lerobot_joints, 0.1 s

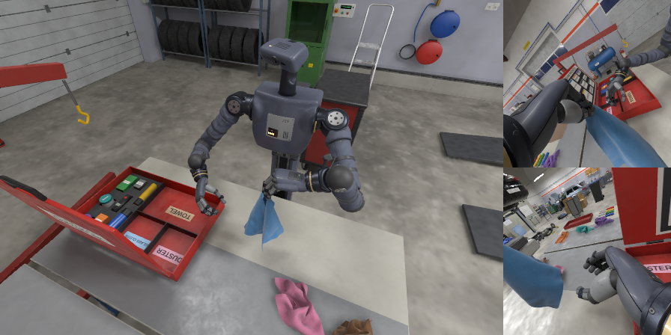R joints 11 36 -13 121 58 -52 56, 509 -114 233, 7 86 -50, 100 -8 0, 40, tips 15 19 124, 21 75 125, 4 75 125, -13 75 122, -28 77 109. L joints 55 25 -14 100 95 -89 -27, 514 91 417, 8 -49 -87, -13 86 -50, 0, tips 13 -42 125, 22 -47 124, 3 -53 129, -13 -47 122, -27 -49 109. Torso joints 768. Base. Camera 1011 228 982, -69 -28 -67, -38 92 1
{"right_j1.pos": 11.3, "right_j2.pos": 36.2, "right_j3.pos": -13.2, "right_j4.pos": 120.9, "right_j5.pos": 58.2, "right_j6.pos": -52.2, "right_j7.pos": 56.3, "right_grip.pos": 42, "right_thumb_x.pos": 15.1, "right_thumb_y.pos": 19.4, "right_thumb_z.pos": 124.3, "right_index_x.pos": 21.1, "right_index_y.pos": 74.9, "right_index_z.pos": 124.9, "right_middle_x.pos": 3.9, "right_middle_y.pos": 74.5, "right_middle_z.pos": 125.2, "right_ring_x.pos": -12.6, "right_ring_y.pos": 75.1, "right_ring_z.pos": 121.6, "right_little_x.pos": -27.6, "right_little_y.pos": 76.9, "right_little_z.pos": 109.3, "left_j1.pos": 54.7, "left_j2.pos": 25.4, "left_j3.pos": -14.3, "left_j4.pos": 100.0, "left_j5.pos": 94.6, "left_j6.pos": -88.7, "left_j7.pos": -27.5, "left_grip.pos": 0, "left_thumb_x.pos": 13.4, "left_thumb_y.pos": -42.1, "left_thumb_z.pos": 125.3, "left_index_x.pos": 22.0, "left_index_y.pos": -46.6, "left_index_z.pos": 124.4, "left_middle_x.pos": 3.4, "left_middle_y.pos": -52.8, "left_middle_z.pos": 128.8, "left_ring_x.pos": -12.5, "left_ring_y.pos": -47.1, "left_ring_z.pos": 121.6, "left_little_x.pos": -27.5, "left_little_y.pos": -48.6, "left_little_z.pos": 109.4, "t1.pos": 768.5, "forward.pos": 0.0, "left.pos": 0.0, "turn_left.pos": 0.0}

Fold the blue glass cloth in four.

{"right_j1.pos": 11.7, "right_j2.pos": 37.1, "right_j3.pos": -13.5, "right_j4.pos": 120.1, "right_j5.pos": 61.4, "right_j6.pos": -51.9, "right_j7.pos": 53.7, "right_grip.pos": 42, "right_thumb_x.pos": 15.0, "right_thumb_y.pos": 19.6, "right_thumb_z.pos": 124.2, "right_index_x.pos": 21.4, "right_index_y.pos": 75.3, "right_index_z.pos": 125.3, "right_middle_x.pos": 3.9, "right_middle_y.pos": 75.3, "right_middle_z.pos": 125.0, "right_ring_x.pos": -12.6, "right_ring_y.pos": 75.0, "right_ring_z.pos": 121.6, "right_little_x.pos": -27.3, "right_little_y.pos": 77.5, "right_little_z.pos": 109.3, "left_j1.pos": 55.8, "left_j2.pos": 24.0, "left_j3.pos": -14.8, "left_j4.pos": 97.2, "left_j5.pos": 99.5, "left_j6.pos": -92.5, "left_j7.pos": -31.9, "left_grip.pos": 1, "left_thumb_x.pos": 17.0, "left_thumb_y.pos": -59.6, "left_thumb_z.pos": 119.2, "left_index_x.pos": 20.3, "left_index_y.pos": -39.5, "left_index_z.pos": 121.7, "left_middle_x.pos": 4.6, "left_middle_y.pos": -42.1, "left_middle_z.pos": 123.4, "left_ring_x.pos": -12.5, "left_ring_y.pos": -47.0, "left_ring_z.pos": 121.6, "left_little_x.pos": -27.4, "left_little_y.pos": -48.6, "left_little_z.pos": 109.4, "t1.pos": 768.5, "forward.pos": 0.0, "left.pos": 0.0, "turn_left.pos": 0.0}
